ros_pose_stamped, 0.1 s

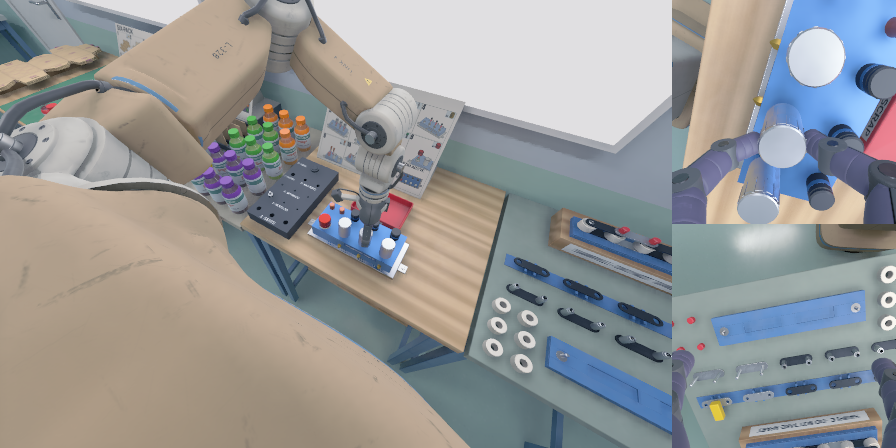R 452 -433 274, 0 0 -100, 0 100 0, 126, tips 0 -74 146, 0 74 147. L 357 224 67, 0 0 -100, 83 56 0, 26, tips 0 20 145, 0 -22 145. Base. Head 44 55. Camera 70 50 577, 41 40 -82, 70 -72 0
right_pose: {position: {x: 0.4520, y: -0.4325, z: 0.2745}, orientation: {x: 0.000, y: -1.000, z: 0.000, w: 0.001}}
right_gripper: {position: 0.1261}
right_thumb: {thumb_x: 0.0000, thumb_y: -0.0744, thumb_z: 0.1461}
right_index: {index_x: 0.0000, index_y: 0.0736, index_z: 0.1467}
left_pose: {position: {x: 0.3567, y: 0.2235, z: 0.0668}, orientation: {x: -0.469, y: -0.883, z: 0.001, w: 0.000}}
left_gripper: {position: 0.0255}
left_thumb: {thumb_x: 0.0000, thumb_y: 0.0203, thumb_z: 0.1447}
left_index: {index_x: 0.0000, index_y: -0.0219, index_z: 0.1454}
base: {forward: 0.0000, left: 0.0000, turn_left: 0.000}
head: {pan: 0.769, tilt: 0.961}

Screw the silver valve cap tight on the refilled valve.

right_pose: {position: {x: 0.4517, y: -0.4328, z: 0.2748}, orientation: {x: 0.000, y: -1.000, z: 0.000, w: 0.001}}
left_pose: {position: {x: 0.3565, y: 0.2230, z: 0.0672}, orientation: {x: -0.669, y: -0.743, z: -0.001, w: 0.000}}
left_gripper: {position: 0.0109}
left_thumb: {thumb_x: 0.0000, thumb_y: -0.0141, thumb_z: 0.1259}
left_index: {index_x: 0.0000, index_y: 0.0255, index_z: 0.1141}
base: {forward: -0.0001, left: 0.0000, turn_left: 0.000}
